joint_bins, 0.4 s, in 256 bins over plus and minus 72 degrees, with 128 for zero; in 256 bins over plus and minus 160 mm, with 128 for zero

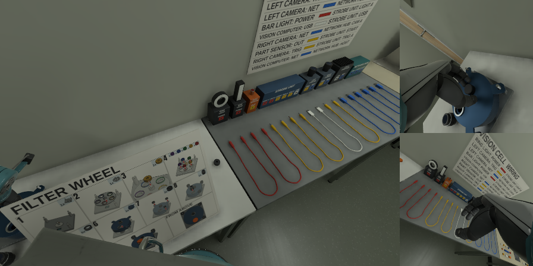R joints 40 57 5 99 71 -98 -11, 468 -438 343, 0 0 -100, 92 39 0, 34, tips 15 22 125, 24 72 125, 6 71 125. L joints -38 40 30 119 12 -97 99, 178 578 67, -3 -1 -100, 24 -97 0, 36, tips 15 -22 124, 24 -74 125, 6 -72 125. Torso joints 371. Base. Head 10 52. Camera 121 13 620, 60 11 -79, 18 -98 0

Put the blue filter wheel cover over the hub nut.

128 128 128 128 128 128 128 92 128 128 128 128 128 128 128 128 128 127 129 133 132 131 124 126 89 128 125 128 128 129 128 128 129 128 128 128 128 128 128 128
